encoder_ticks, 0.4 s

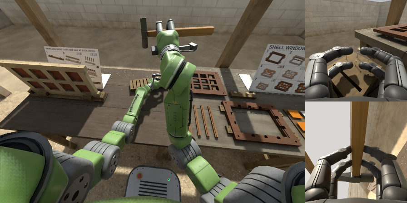R joints -35 -2 70 94 128 87 -22, 569 15 1227, 98 17 0, 2 -8 -100, 19, tips 19 -14 146, 18 21 146, -18 17 145, -18 -15 146. L joints -7 25 16 46 89 -29 13, 802 0 812, 84 -53 -11, -53 -85 -2, 12, tips 18 15 131, 18 -14 131, -18 -14 131, -18 14 131. Torso joints 560. Base. Head 6 53. Camera 108 8 1398, 60 6 -80, 10 -99 0
1648,2023,2846,3117,3507,3039,1793,19,19,-14,146,18,21,146,-18,17,145,-18,-15,146,1964,2336,2227,2576,3056,1721,2193,12,18,15,131,18,-14,131,-18,-14,131,-18,14,131,560,0,0,2048,2114,2648

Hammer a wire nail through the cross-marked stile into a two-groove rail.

1648,2023,2846,3118,3507,3039,1796,4,19,14,130,17,-26,115,-19,-26,115,-19,27,118,1955,2410,2147,2543,3130,1738,2093,13,18,14,131,18,-14,131,-18,-14,131,-18,14,131,560,0,0,2048,2114,2648
